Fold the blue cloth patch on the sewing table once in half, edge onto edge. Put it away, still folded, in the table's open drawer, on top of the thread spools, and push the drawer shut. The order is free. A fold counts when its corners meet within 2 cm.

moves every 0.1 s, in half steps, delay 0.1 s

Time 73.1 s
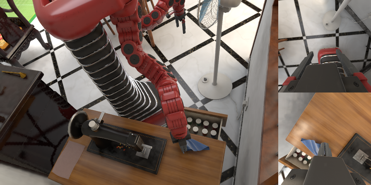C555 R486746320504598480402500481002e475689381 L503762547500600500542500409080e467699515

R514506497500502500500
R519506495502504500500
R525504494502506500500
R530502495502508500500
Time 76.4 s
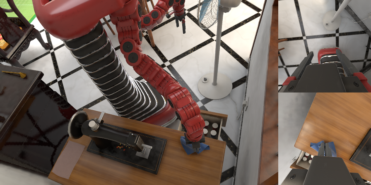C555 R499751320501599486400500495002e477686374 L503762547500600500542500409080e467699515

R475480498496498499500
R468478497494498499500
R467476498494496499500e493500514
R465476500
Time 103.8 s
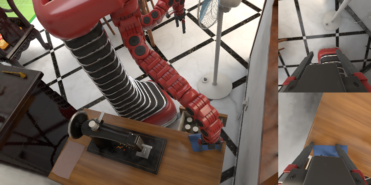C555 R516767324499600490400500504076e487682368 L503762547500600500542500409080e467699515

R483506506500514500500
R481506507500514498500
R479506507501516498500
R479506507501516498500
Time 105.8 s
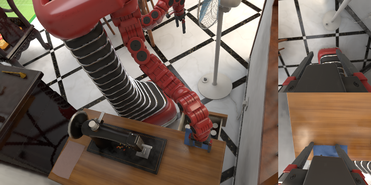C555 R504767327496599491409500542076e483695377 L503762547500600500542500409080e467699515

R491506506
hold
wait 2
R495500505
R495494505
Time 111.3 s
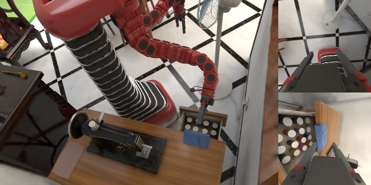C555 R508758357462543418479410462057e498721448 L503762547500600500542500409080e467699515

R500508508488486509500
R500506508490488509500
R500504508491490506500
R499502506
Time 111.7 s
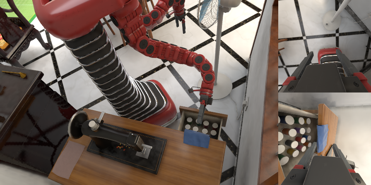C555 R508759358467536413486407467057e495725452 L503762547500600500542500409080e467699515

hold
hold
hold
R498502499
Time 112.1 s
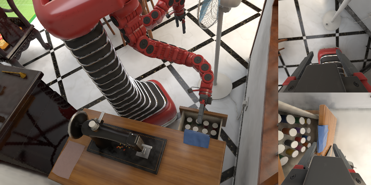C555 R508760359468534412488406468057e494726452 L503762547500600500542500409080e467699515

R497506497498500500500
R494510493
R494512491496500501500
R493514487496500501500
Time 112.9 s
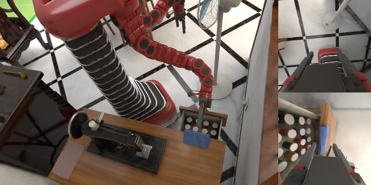C555 R507765355467530410489404472057e493730447 L503762547500600500542500409080e467699515

R489510474
R489508474496500501500
R486506475
R486506475
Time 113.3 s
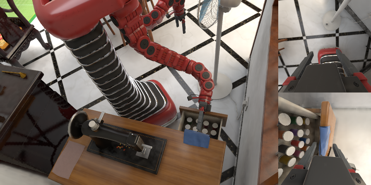C555 R506766351467527410490404475057e493731444 L503762547500600500542500409080e467699515

R488504476
R490502478498498500500
R491500480
R492500483
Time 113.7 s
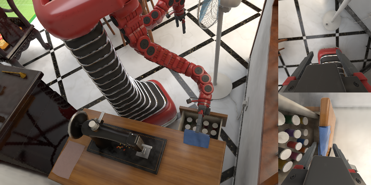C555 R504767347467526409491403476057e491732440 L503762547500600500542500409080e467699515

R493498487
R494498491500500500500
hold
hold
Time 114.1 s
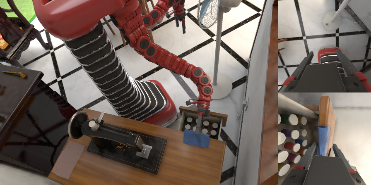C555 R503768345467526409491403476057e491732439 L503762547500600500542500409080e467699515

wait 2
R498494500
R498492500
R498490500
R498488500
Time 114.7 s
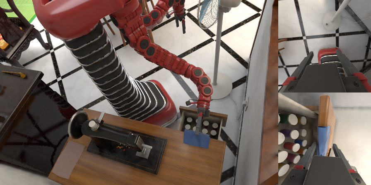C555 R503767345467526409491403476057e491732439 L503762547500600500542500409080e467699515

R498484500
R498482500
R499482502
R499482504
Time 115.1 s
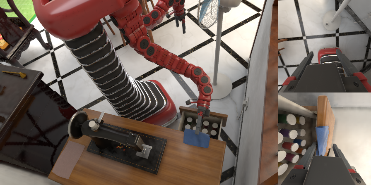C555 R503765345467526409491403476057e491732440 L503762547500600500542500409080e467699515

R499482506e507490511
R499480506
R497482505
R496482501
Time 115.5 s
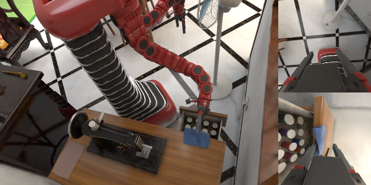C555 R503763345467526409491403476057e492730442 L503762547500600500542500409080e467699515

R498486499
R500488498
R500490498
hold
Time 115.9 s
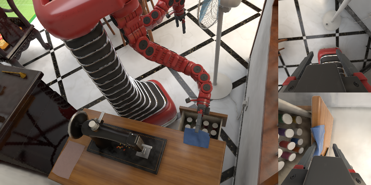C555 R503761345467526409491403476057e492730442 L503762547500600500542500409080e467699515

hold
hold
R498502500500500500479
R498508500
R498512500
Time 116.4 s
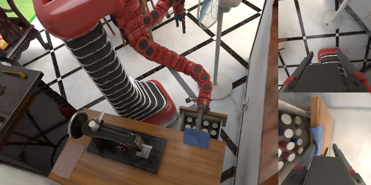C555 R503761345467526409491403476052e492730442 L503762547500600500542500409080e467699515

R498512500
R496508501
R496504501
hold
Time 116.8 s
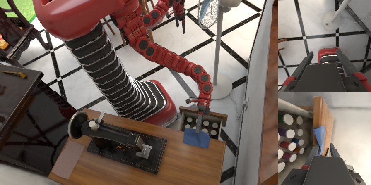C555 R503763345467526409491403476036e492731441 L503762547500600500542500409080e467699515

hold
hold
R498502500500500500481
R499506502
R499510502
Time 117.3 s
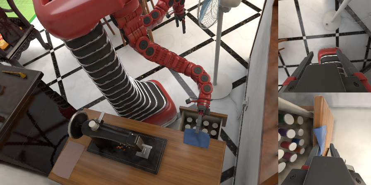C555 R503764345467526409492403476024e492731441 L503762547500600500542500409080e467699515

R499510502
hold
hold
hold
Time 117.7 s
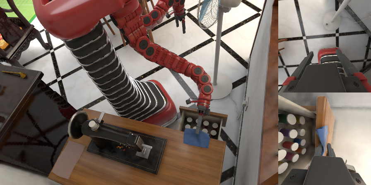C555 R503765346467526409492403476017e492731440 L503762547500600500542500409080e467699515

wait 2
R498500500500500500489
R499504502
R499506502
R498504500
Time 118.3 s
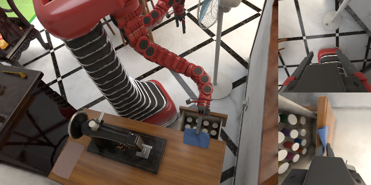C555 R503766346467526409492403476003e492732440 L503762547500600500542500409080e467699515

hold
hold
hold
hold
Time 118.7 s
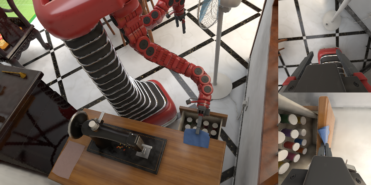C555 R503766346467525409492403476003e492732440 L503762547500600500542500409080e467699515

R500498502501500498500
R501496506503500497500
R502492510505500497500
R503490512506500499500
R501492514508500498500
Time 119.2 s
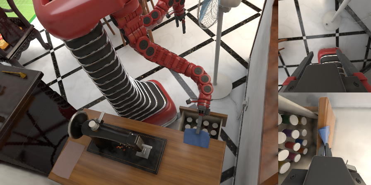C555 R504766347468528410490404474003e492731441 L503762547500600500542500409080e467699515

R501494514512500497500
R502496516513500495500
R504498517515500494500
R504498516515500494500
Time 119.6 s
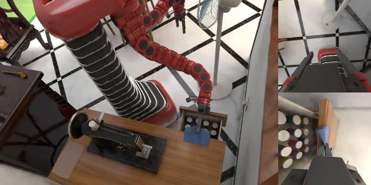C555 R504766349468533411489406469003e492729443 L503762547500600500542500409080e467699515

R504498516515500494500
R501498514515500494500
R499500515513500495500
R499500513511500495500
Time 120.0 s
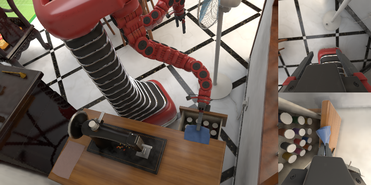C555 R505766351469542415486409460003e494725446 L503762547500600500542500409080e467699515

R498500509
R497500505503502497500
hold
R499498502
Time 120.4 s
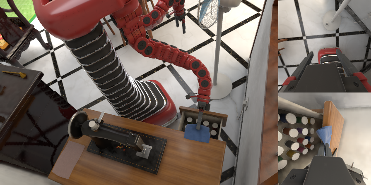C555 R505766353470546417484411456003e494724447 L503762547500600500542500409080e467699515

hold
hold
R498500500504500499500
R497504503506500499500
R495510503508500498500
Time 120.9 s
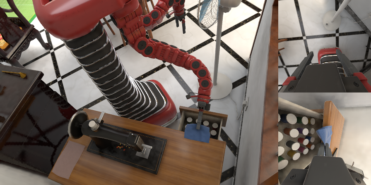C555 R505766353470547417484412456003e494724447 L503762547500600500542500409080e467699515

R495514505509500496500
R495518503513500495500
R495520503515500494500
R493524504515500494500
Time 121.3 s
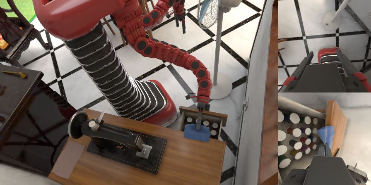C555 R505769353471553420482415451003e494723446 L503762547500600500542500409080e467699515

R495524503515498494500e504484493
R495524503515498494500e504484491
R497522503515500492500e504484491
R494520501513500495500
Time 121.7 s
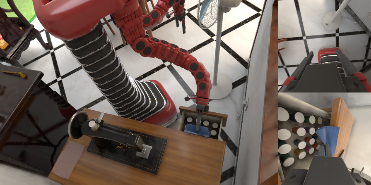C555 R504773354473560425480420444003e495720445 L503762547500600500542500409080e467699515

R495520503513500495500
R497518503511500495500
R497512503
R496508501
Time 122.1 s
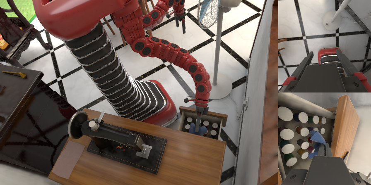C555 R504777354474566429478424438003e495720443 L503762547500600500542500409080e467699515

R496502501502500500500
hold
hold
hold
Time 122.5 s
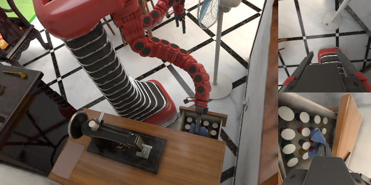C555 R504778354475566430477425437003e495720443 L503762547500600500542500409080e467699515

hold
R499490502504500499500
R499482506507502496500
R502474508511502495500
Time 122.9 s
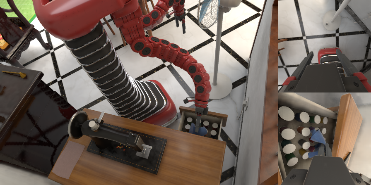C555 R504777354475568431477426436003e495719443 L503762547500600500542500409080e467699515

R505470511513504495500
R505466511515504494500
R505466511517504494500e516464490
R507468511518506491500e515470484
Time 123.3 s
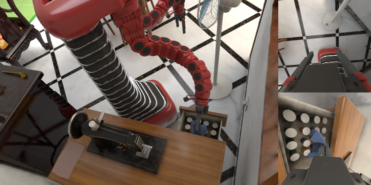C555 R505772356476574437473433431003e498712442 L503762547500600500542500409080e467699515

R508474508518510491500e512480474
R512478507518518489500e514486466
R514482505516526488500e516488455
R512482505516532488500e516488449
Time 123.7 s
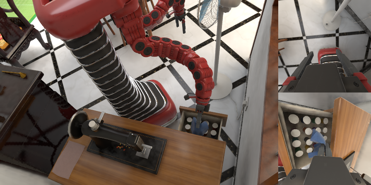C555 R506769357476581447464441427003e500710438 L503762547500600500542500409080e467699515

R514484507515534486500
R514484507517536486500
R514488507519538485500
R517488504519540485500
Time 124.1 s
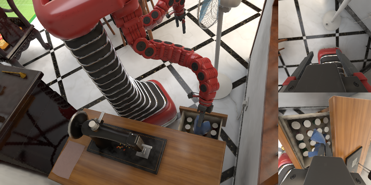C555 R509767358473587459446451431003e502706429 L503762547500600500542500409080e467699515

R516488504519540485500
R515488502519542483500
R515490501519542483500
R513492501519542483500
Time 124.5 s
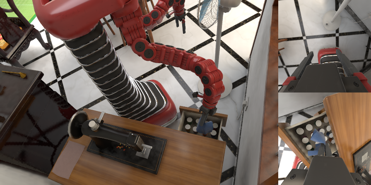C555 R512766359473593474428463441003e503701418 L503762547500600500542500409080e467699515

R512492499516542482500
R513496501514544482500
R511496503508546482500
R515496501504546483500
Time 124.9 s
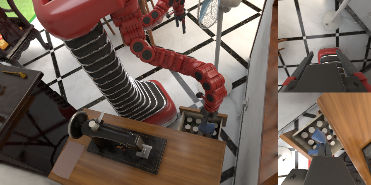C555 R514765359477597488413474458003e501698407 L503762547500600500542500409080e467699515

R515498502502546483500
R515498501502544485500
R512498499502542485500
R512498497501542485500e484488475
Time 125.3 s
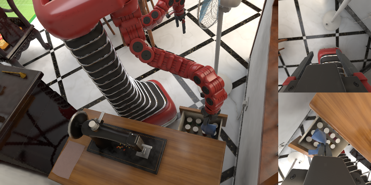C555 R517765359483598494403482481003e500697403 L503762547500600500542500409080e467699515

R512498497501540485500e482488478
R512498497501538485500e483490481
R512496497501536485500
R510498498501534487500
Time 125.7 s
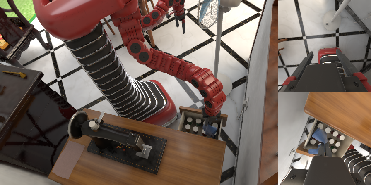C555 R519765359490599497401490503003e498696401 L503762547500600500542500409080e467699515

R510498498501532487500
R507498496501530489500
R507498496500528490500
R507498496500526492500
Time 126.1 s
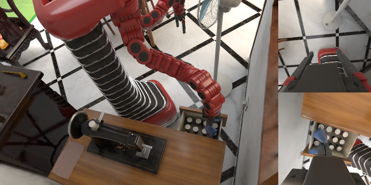C555 R521766358495600499402495520003e496696399 L503762547500600500542500409080e467699515

R507498496500522492500
R505498497501520494500
R503500497501516494500
hold
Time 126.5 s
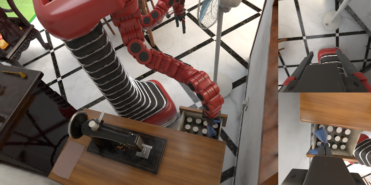C555 R522766357499600500405499532003e495697398 L503762547500600500542500409080e467699515

hold
hold
hold
hold
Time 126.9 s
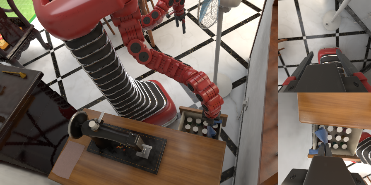C555 R522766357500600500406500534003e495697398 L503762547500600500542500409080e467699515

hold
R498500500
R499506502
R497510503
R497514503
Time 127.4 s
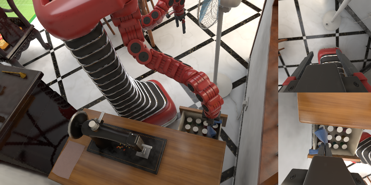C555 R522767357500600500406500533003e495698398 L503762547500600500542500409080e467699515

R497516503
R499518502
R499518502
R499518504
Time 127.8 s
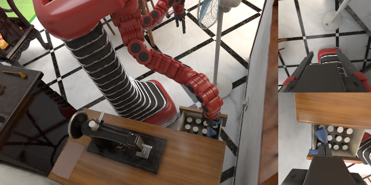C555 R522770358500600500406500534003e495699398 L503762547500600500542500409080e467699515

R497518505499500496500
R495518505498500492500
R489516507495500489500
R480514509494500485500
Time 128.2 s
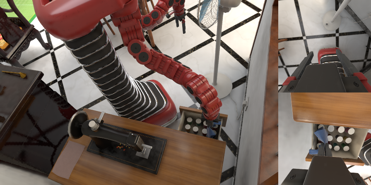C555 R522774358503600499406503534003e494702400 L503762547500600500542500409080e467699515

R472514511491500482500
R466516512493500481500e482528554
R468516512493500481500
R467516510493500481500
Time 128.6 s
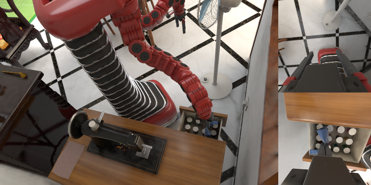C555 R517776360513599495407514533003e491707409 L503762547500600500542500409080e467699515

R469514510493500481500
R469514510492502483500
R471512509492500483500
R474514511492500483500
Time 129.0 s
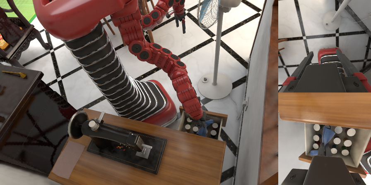C555 R513779361524597492409525533003e487711415 L503762547500600500542500409080e467699515

R476512510494500485500
R478510510494500485500
R478510510495500487500
R482510509495500487500
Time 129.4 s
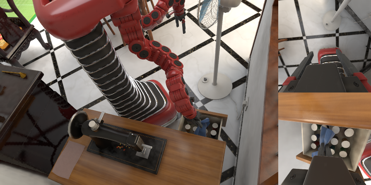C555 R509781363532594488411534532003e484714420 L503762547500600500542500409080e467699515

R483508506495500489500
R483506504497500488500
R484504504498500490500
R486502503498500492500
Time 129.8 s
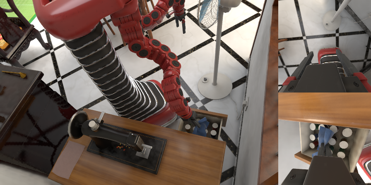C555 R507783364538592486414540531003e481716422 L503762547500600500542500409080e467699515

hold
hold
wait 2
R497500503497500497500
R497500503496500493500
